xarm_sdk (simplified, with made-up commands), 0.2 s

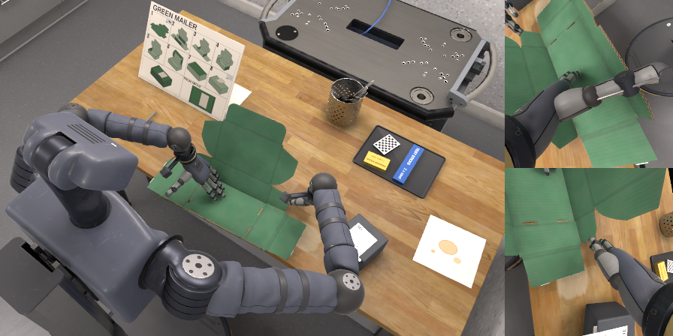R 509 -260 816, -28 -32 -91, 59 69 -42, 29, tips 55 104 74, 27 143 97, 4 154 102, -18 145 98, -40 123 85. L 414 139 779, -8 41 -91, -21 88 42, 96, tips 122 -2 32, 27 -143 97, 4 -161 91, -18 -148 93, -38 -123 85. Base. Camera -102 -491 2063, 45 32 -83, 59 -81 0
right.set_servo_cartesian([508.7, -259.5, 815.8, -154.9, -0.2, 139.1])
right.set_gripper_position(261)
right.move_thumb(55.4, 103.8, 74.2)
right.move_index(26.7, 143.0, 96.8)
right.move_middle(4.1, 153.6, 102.2)
right.move_ring(-18.1, 144.6, 97.7)
right.move_little(-39.7, 122.6, 84.9)
left.set_servo_cartesian([414.4, 138.5, 779.3, 155.3, 1.1, -166.9])
left.set_gripper_position(850)
left.move_thumb(122.3, -2.0, 31.8)
left.move_index(27.1, -143.0, 97.2)
left.move_middle(4.2, -161.4, 90.7)
left.move_ring(-18.3, -148.4, 93.4)
left.move_little(-38.0, -122.9, 84.9)
base.move(0.0, 0.0, 0.0)

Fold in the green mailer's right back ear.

right.set_servo_cartesian([521.0, -241.7, 815.6, -154.9, -0.2, 140.6])
right.move_middle(3.9, 153.1, 102.2)
right.move_little(-39.9, 123.1, 85.1)
left.set_servo_cartesian([410.4, 141.7, 772.6, 152.1, 0.0, -167.9])
left.move_thumb(122.2, -0.4, 31.0)
left.move_index(27.1, -142.0, 98.2)
left.move_middle(11.2, -151.4, 102.7)
left.move_ring(-18.3, -149.4, 92.4)
left.move_little(-38.0, -122.4, 85.7)
base.move(-0.1, 0.0, 0.0)
